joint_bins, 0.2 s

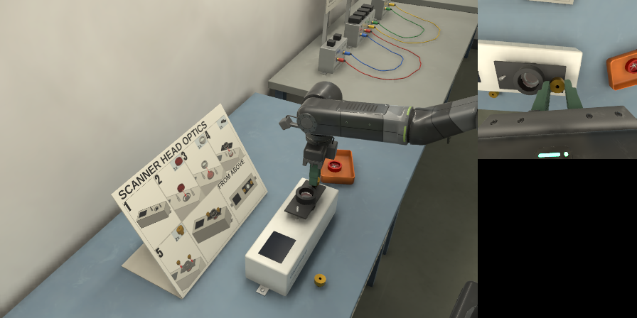R joints -10 29 70 0 81 -7, 577 25 943, -1 0 -100, 29 -96 0, 24. Torso joints 291. Base. Camera 196 796 1666, 50 -61 -62, -79 -62 -3

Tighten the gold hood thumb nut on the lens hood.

128 128 128 128 127 214 1 128 128 128 128
